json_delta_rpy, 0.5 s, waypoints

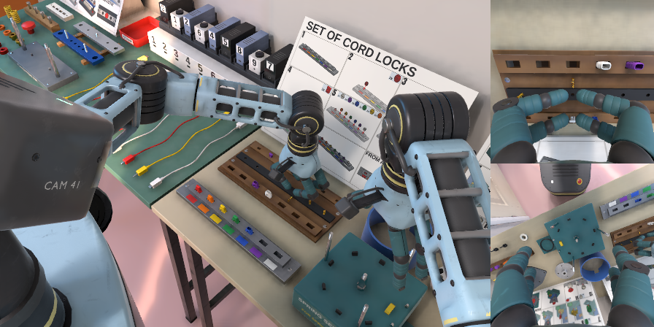R 471 56 249, 0 0 -100, 0 100 0, 112, tips 19 -66 131, 19 66 131, -19 66 131, -19 -66 131. L 503 343 27, 0 0 -100, -37 93 0, 9, tips 19 12 109, 19 -13 109, -19 -12 109, -19 12 109. Base. Camera 158 -196 791, 26 63 -73, 92 -40 -2

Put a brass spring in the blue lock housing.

{"right": {"position": {"x": 0.2, "y": 0.2, "z": -0.2}}, "left": {"position": {"x": -0.7, "y": 0.2, "z": -24.7}, "thumb": {"thumb_x": 0.0, "thumb_y": 0.7, "thumb_z": 0.2}, "index": {"index_x": 0.0, "index_y": -0.3, "index_z": 0.2}, "middle": {"middle_x": 0.0, "middle_y": -0.3, "middle_z": 0.2}, "ring": {"ring_x": 0.0, "ring_y": 0.3, "ring_z": 0.2}}, "base": {"forward": -0.1, "left": 0.0, "turn_left": 0.0}}
